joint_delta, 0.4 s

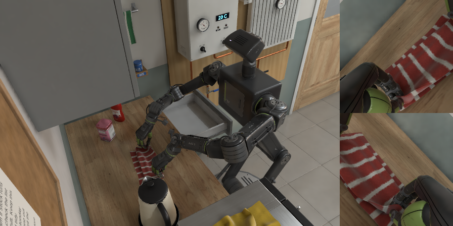R joints 46 35 -44 101 38 -76 30, 556 -161 944, 2 1 -100, 97 25 2, 0, tips 16 44 122, 21 58 125, 4 55 124, -13 52 121, -27 55 109. L joints 97 23 -115 95 54 -52 78, 558 41 944, 2 0 -100, -97 22 -2, 0, tips 15 -42 123, 20 -55 125, 5 -54 124, -12 -51 122, -28 -52 109. Torso joints 466. Base. Camera 798 879 2002, -28 -73 -62, -90 43 -9

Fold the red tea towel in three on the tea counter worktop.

R499492496476495518491500t502513494i500489496m500496498r500501500l500500500 L495490486478498519501500t502483492i500512495m500503498r500500500l500500500 T498 B500500500
